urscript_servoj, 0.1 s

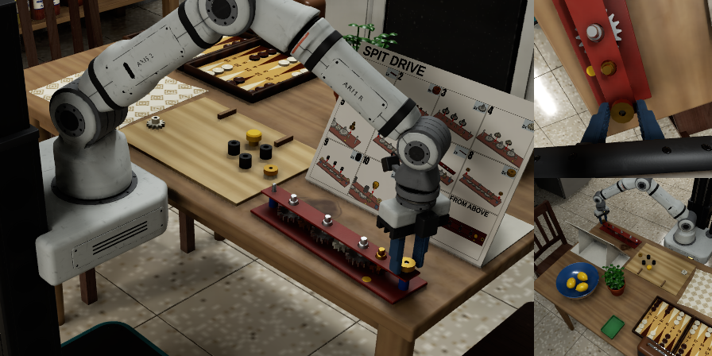R joints 71 44 79 -1 57 -144, 260 -601 60, -1 0 -100, 95 -30 -1, 35. Torso joints 380. Base. Camera -783 -1266 920, 63 60 -50, 70 -71 3
servoj([1.2458, 0.7614, 1.3874, -0.0131, 0.9975, -2.5067])
rq_move(174)
set_torso([0.380])
set_base([0.000, 0.000, 0.0000])

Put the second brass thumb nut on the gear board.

servoj([1.2462, 0.7634, 1.3848, -0.0115, 1.0005, -2.0111])
rq_move(175)
